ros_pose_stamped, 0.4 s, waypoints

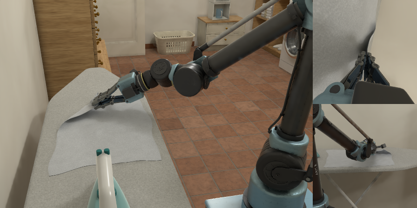R 567 537 925, 21 88 -43, 10 42 90, 3. Camera -471 543 1409, 88 -18 -44, -20 -98 0
pose: {position: {x: 0.5670, y: 0.5370, z: 0.9246}, orientation: {x: 0.098, y: 0.841, z: 0.528, w: 0.061}}
gripper: {position: 0.0030}

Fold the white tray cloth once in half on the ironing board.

pose: {position: {x: 0.5739, y: 0.4652, z: 0.9158}, orientation: {x: -0.004, y: 0.830, z: 0.558, w: -0.001}}
gripper: {position: 0.0054}
